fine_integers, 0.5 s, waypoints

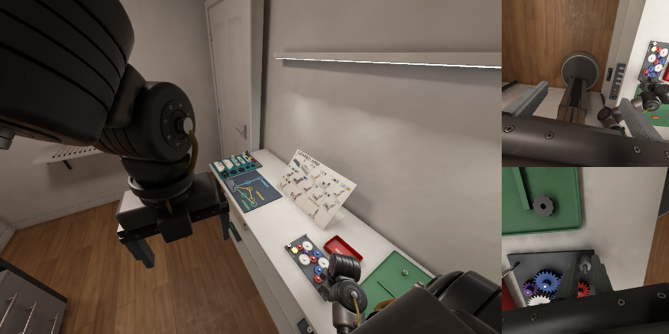R 256 -406 31, 0 0 -100, -28 96 0, 20. L 316 -1 537, 0 0 -100, 0 -100 0, 110. Base. Head -23 34. Camera 132 -34 800, 76 -32 -57, -39 -92 0
25589,-40607,3085,-4461,31062,3,2039,31640,-120,53662,31413,37,-14,11000,0,0,0,-3985,6005

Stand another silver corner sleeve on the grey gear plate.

25598,-40615,3965,-4461,31055,-7,2185,31640,-138,53660,31412,44,-11,11000,-11,-2,1,-3992,6012
